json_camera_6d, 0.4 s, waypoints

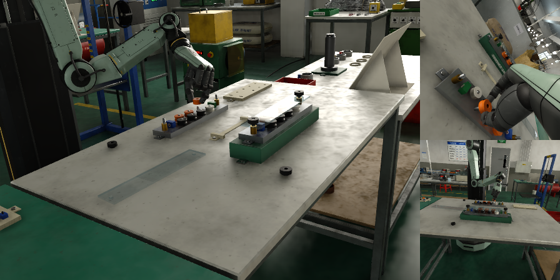R -40 -137 1356, -9 99 7, 81 11 -57, 12, tips 17 34 148, 21 75 150, 8 54 76, -13 51 68. Base. Camera 435, -6 -93 -37
{"arm": {"position": [-0.040, -0.137, 1.356], "rotation": [0.575, -0.011, 0.818, 0.813, 0.114, -0.571], "gripper": 0.012, "thumb": [0.017, 0.034, 0.148], "index": [0.021, 0.075, 0.150], "middle": [0.008, 0.054, 0.076], "ring": [-0.013, 0.051, 0.068]}, "base": [0.000, 0.000, 0.000]}

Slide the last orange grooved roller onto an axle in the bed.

{"arm": {"position": [-0.040, -0.134, 1.357], "rotation": [0.575, -0.015, 0.818, 0.814, 0.114, -0.570], "gripper": 0.000, "thumb": [0.020, 0.055, 0.142], "index": [0.024, 0.056, 0.143], "middle": [0.008, 0.055, 0.076], "ring": [-0.013, 0.051, 0.068]}, "base": [0.000, 0.000, 0.000]}
